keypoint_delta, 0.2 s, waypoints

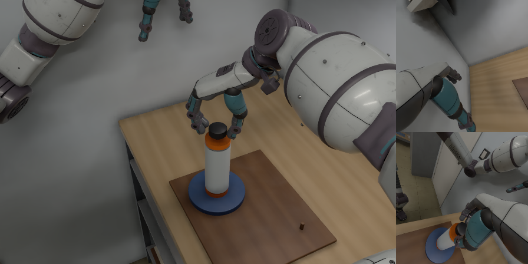R 31 539 631, 0 100 0, -94 0 35, 46, tips 21 25 153, 30 91 154, 6 91 155. L -88 426 895, 0 100 0, -71 0 -71, 119, tips 21 13 152, 30 -130 154, 6 -130 154. Camera 767, -1 66 75, 100 2 0

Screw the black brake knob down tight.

R500501500484500503517500496t500502500i500487500m500491500 L500500500
